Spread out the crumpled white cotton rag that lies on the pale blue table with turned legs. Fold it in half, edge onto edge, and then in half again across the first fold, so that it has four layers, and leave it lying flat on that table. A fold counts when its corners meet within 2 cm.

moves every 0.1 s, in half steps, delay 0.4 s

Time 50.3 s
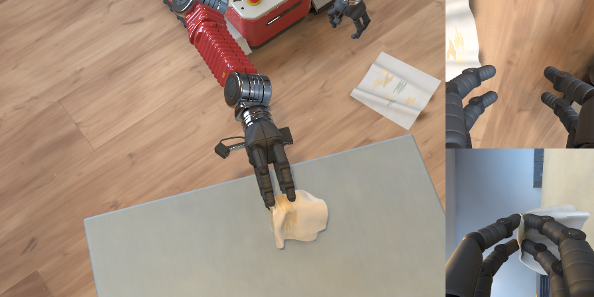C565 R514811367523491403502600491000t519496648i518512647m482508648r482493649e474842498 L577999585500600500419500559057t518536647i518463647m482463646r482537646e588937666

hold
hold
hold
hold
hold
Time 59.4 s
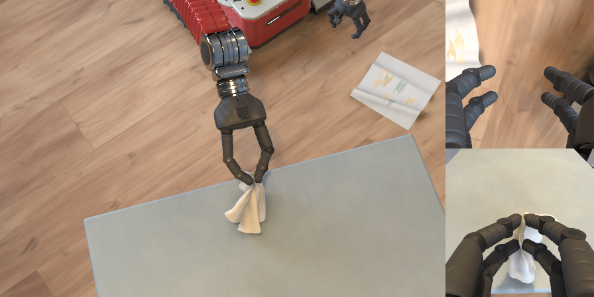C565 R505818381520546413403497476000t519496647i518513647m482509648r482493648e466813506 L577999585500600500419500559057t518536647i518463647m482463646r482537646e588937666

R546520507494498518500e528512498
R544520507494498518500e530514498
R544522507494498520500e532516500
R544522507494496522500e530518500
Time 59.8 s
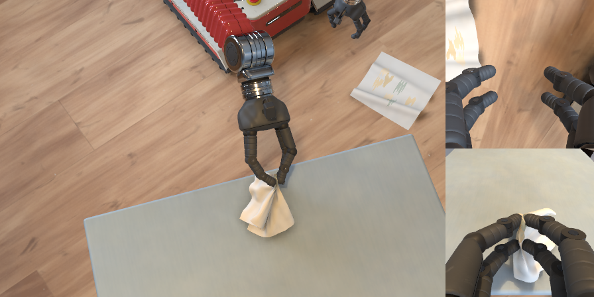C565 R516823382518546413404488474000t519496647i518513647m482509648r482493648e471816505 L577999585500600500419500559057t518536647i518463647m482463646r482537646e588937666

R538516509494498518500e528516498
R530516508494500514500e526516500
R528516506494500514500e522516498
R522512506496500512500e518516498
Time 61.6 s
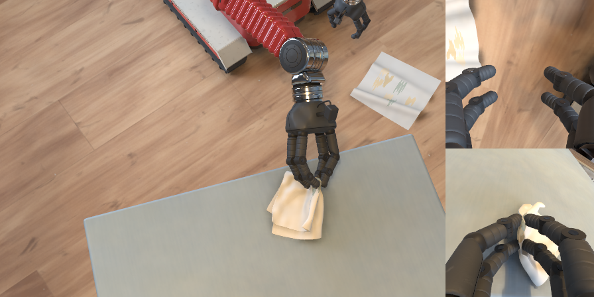C565 R532833384507543410412460474000t519497647i518513647m482509648r482493648e483823504 L577999585500600500419500559057t518536647i518463647m482463646r482537646e589937666

R502494506494494528500
R504494508495490534500
R502494506494490532500e500502498
R502494508493490534500
R502496506493492534500
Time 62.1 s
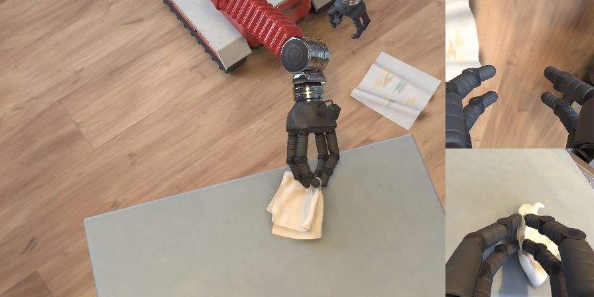C565 R532832385505542409417451473000t519497647i518513647m482509648r482493648e483822505 L577999585500600500419500559057t518536647i518463647m482463646r482537646e589937666

R502494506496492532500
R502496508499490534500
R502496508499490534500e500506498
R502496508499492534500
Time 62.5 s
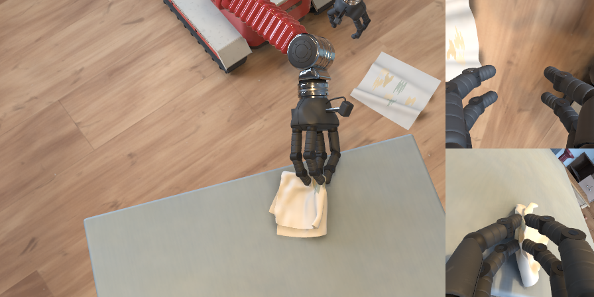C565 R533832386501538407437428470000t519497647i518512647m482509648r482493648e483822505 L577999585500600500419500559057t518536647i518463647m482463646r482537646e589937666

R500500506501492534500
R500496508501490534500
R500498508501490534500
R502500508500490532500
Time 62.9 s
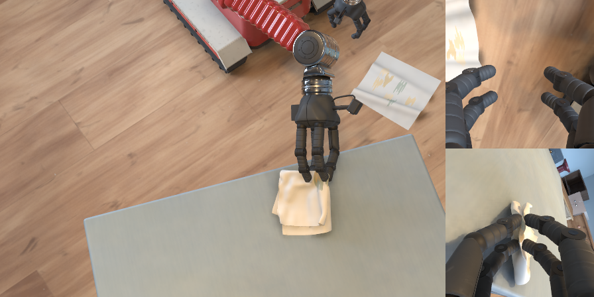C565 R533832387498538407457416467000t519497647i518512647m482509648r482493648e484822505 L577999585500600500419500559057t518536647i518463647m482463646r482537646e588937666

R500500508500490532500
R498498508500490532500e496504496
R498498506502494520500e496510496
R498498502
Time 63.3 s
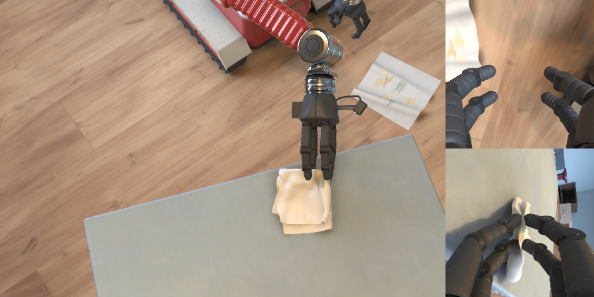C565 R534832388495538407482409464000t519497647i518512647m482509648r482493648e484821505 L577999585500600500419500559057t518536647i518463647m482463646r482537646e588937666

hold
hold
hold
R500498514504506500500
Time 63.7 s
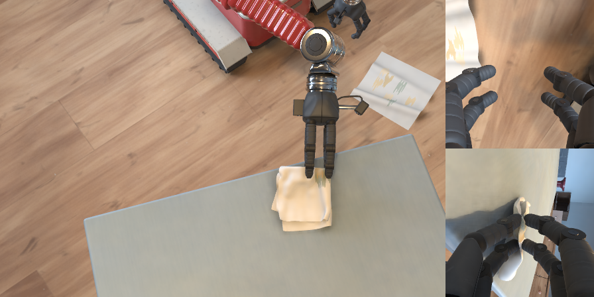C565 R533833389494538408498407462000t519497647i518512647m482509648r482493648e483822505 L577999585500600500419500559057t518536647i518463647m482463646r482537646e589937666

R500498528510514500500
R502496532512516498500
R500498528510514498500
R498498516506510500500
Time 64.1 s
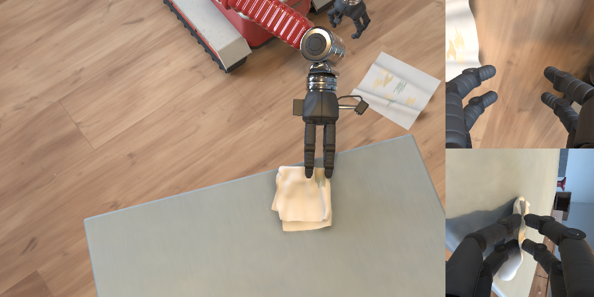C565 R533833390492539408497408461000t519497647i518512647m482509648r482493648e484822505 L577999585500600500419500559057t518536647i518463647m482463646r482537646e589937666

hold
R498498502
hold
hold
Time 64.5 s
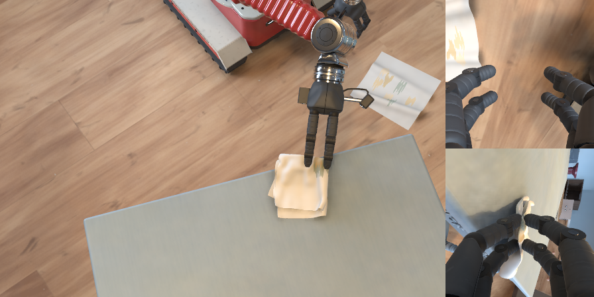C565 R534833395484545412492411455000t519497647i518512647m482509648r482493648e489821507 L577999585500600500419500559057t518536647i518463647m482463646r482537646e589937666

hold
hold
R500494502t500509495i500486494m500484492r500516492
R500490502t500500497i500493496m500494495r500506495
R500488504t500491499i500501499m500504498r500495498
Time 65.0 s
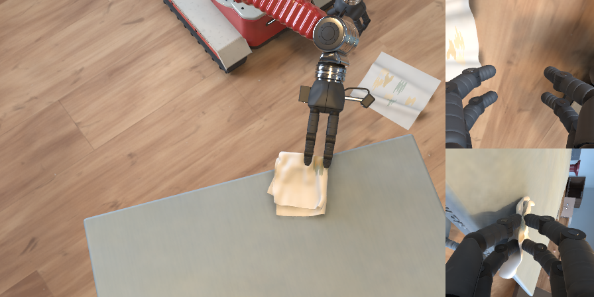C565 R533833395483546413492411455000t519497647i518512647m482509648r482493648e489821507 L577999585500600500419500559057t518536647i518463647m482463646r482537646e589937666

R498490506t500488500i500504500m500507499r500491499
R500492512t499489501i500506501m500508500r500490500
R502496516t500494500r500493500
R504498526t500499500i500502500m500502500r500497500
R503500536
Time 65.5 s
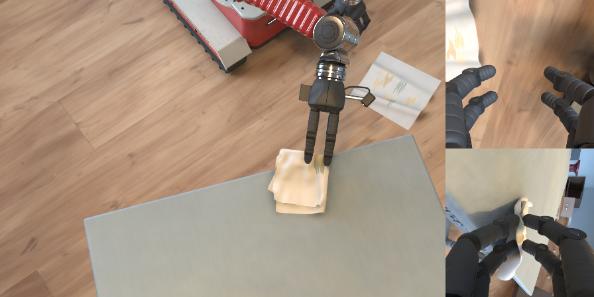C565 R534832396483546413492411455007t519489646i518512646m482511646r482490646e489820507 L577999585500600500419500559057t518536647i518463647m482463646r482537646e589937666

R505502544r500501500
R507504548e466494495
R509500556
R507492554
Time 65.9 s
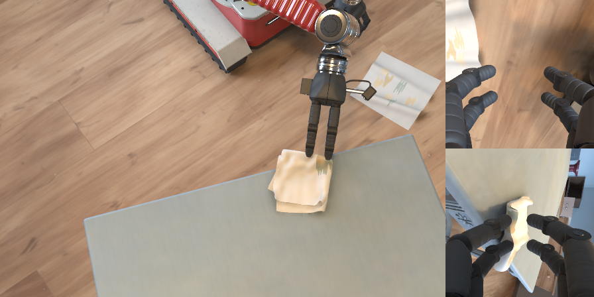C565 R535832401483545412492411455017t519484647i518516647m482516647r482483647e483817507 L577999585500600500419500559057t518536647i518463647m482463646r482537646e589937666

R507490536
R502494512
hold
hold
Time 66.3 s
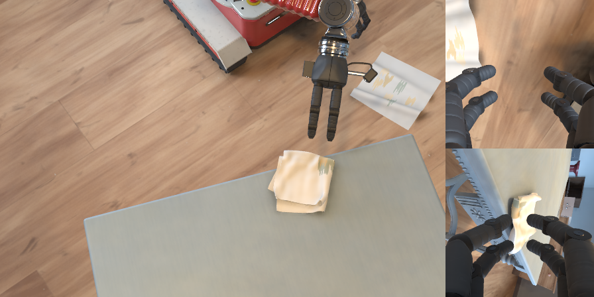C565 R537832414484545412492411456016t519484647i518516647m482516647r482484647e476814507 L577999585500600500419500559057t518536647i518463647m482463646r482537646e588937666

hold
hold
R484492494500500484500t500497500i500503500m500503500r500497500
R468488484500500470500t500493500i500506500m500507500r500493500
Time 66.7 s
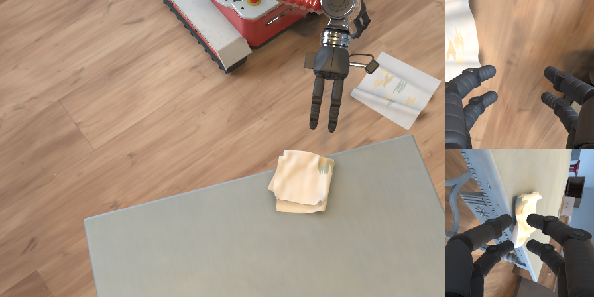C565 R537832414483545413492411455016t519484647i518516647m482516647r482484647e476814507 L577999585500600500419500559057t518536647i518463647m482463646r482537646e588937666

R458484479499502462500t500490500i500509500m500510500r500490500
R464486481499502464500t500489500i500511500m500511500r500488500
R462486479499502464500t500489500i500512500m500511500r500488500
R460488479499500464500t500489500i500512500m500512500r500488500
R460488477499502464500t500489500i500512500m500512500r500488500
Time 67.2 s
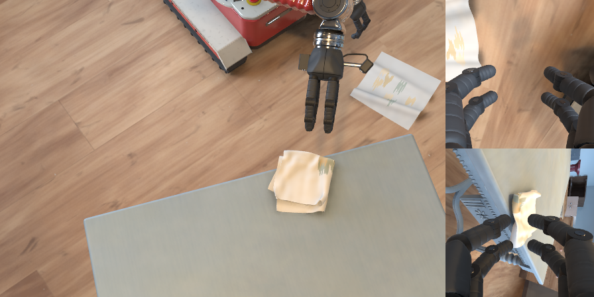C565 R533831412490547412479413456024t519479647i518520647m482520647r482480647e468815505 L577999585500600500419500559057t518536647i518463647m482463646r482537646e588937666

R462492475501502466500t500489500i500512500m500512500r500488500
R464494475505504464500r500492500
R464496475509504466500
R468496476510504468500
